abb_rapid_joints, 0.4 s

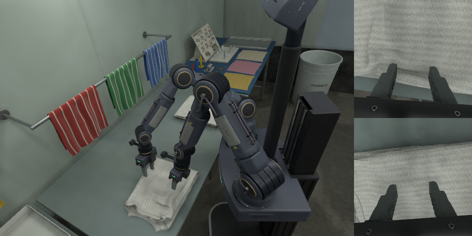R joints -22 58 -9 85 -7 39 48, 531 -18 909, 5 15 -99, -42 -89 -16, 46. L joints -55 52 -31 123 -17 10 21, 383 55 908, 25 5 -97, -42 -89 -15, 46. Torso joints 593. Base. Camera 249 660 1772, 12 -78 -61, -99 -6 -11
T_ROB_R: MoveAbsJ [-22.3,57.9,-8.7,84.5,-7.2,38.7,48.0], vmax, fine, tool0;
T_ROB_R: g_MoveTo 46.2;
T_ROB_L: MoveAbsJ [-54.7,51.8,-31.2,123.4,-16.5,9.9,21.5], vmax, fine, tool0;
T_ROB_L: g_MoveTo 46.1;
Set_torso [593.3];
Set_base [0.0,0.0,0.0];

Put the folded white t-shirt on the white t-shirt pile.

T_ROB_R: MoveAbsJ [-15.6,50.5,-9.1,95.6,-10.7,33.8,43.4], vmax, fine, tool0;
T_ROB_L: MoveAbsJ [-60.8,55.2,-23.9,116.3,-10.1,23.2,27.1], vmax, fine, tool0;
Set_base [0.1,0.2,0.0];
